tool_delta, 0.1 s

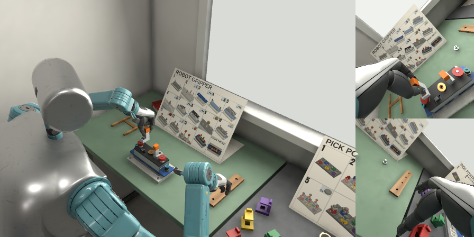R 144 862 771, 0 100 0, 74 0 67, 96, tips 15 -12 123, 21 106 124, 4 106 125. L -107 816 1082, 0 100 0, -69 0 -72, 4, tips 15 -34 125, 16 -61 125, 6 -44 68. Base. Camera 970, 2 57 82, 100 -3 0

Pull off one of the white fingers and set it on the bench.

R500500500 L474469505500500500496t502482494i502516494m500500497 B500500500
